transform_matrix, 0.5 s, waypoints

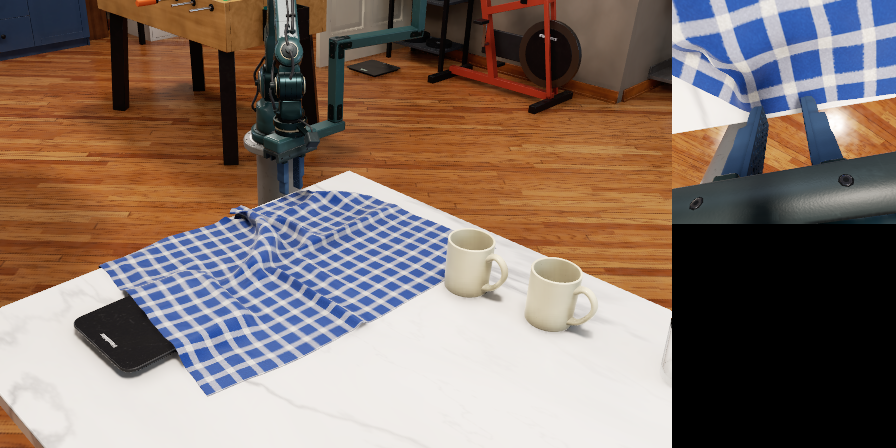R 264 -192 937, 1 0 -100, 4 -100 0, 30. Camera 1326 -1128 1613, -62 63 -48, 70 71 2
matrix: 0.999 0.041 0.006 0.264 0.041 -0.999 0.001 -0.192 0.006 0.000 -1.000 0.937; gripper: 0.030

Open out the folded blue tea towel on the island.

matrix: 0.846 -0.533 0.000 0.294 -0.533 -0.846 0.000 -0.137 0.000 0.000 -1.000 0.950
